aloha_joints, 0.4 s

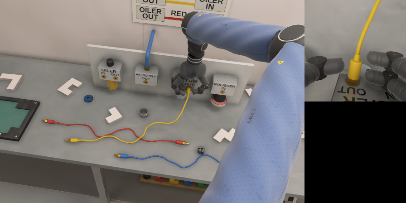R joints 105 25 -128 74 -66 24 42, 925 -255 1016, -5 0 -100, -11 99 0, 30, tips 0 -27 159, 15 25 160, -15 25 160. Torso joints 812. Base. Camera 77 -196 1883, 66 8 -75, 16 -99 3
[1.841, 0.434, -2.233, 1.286, -1.145, 0.414, 0.736, 0.20, 0.000, -0.027, 0.159, 0.015, 0.025, 0.160, -0.015, 0.025, 0.160, 0.812, 0.000, 0.000, 0.000]

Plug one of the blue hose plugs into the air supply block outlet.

[1.842, 0.435, -2.232, 1.290, -1.145, 0.413, 0.738, 0.20, 0.000, -0.027, 0.158, 0.015, 0.027, 0.160, -0.015, 0.027, 0.160, 0.812, 0.000, 0.000, 0.000]
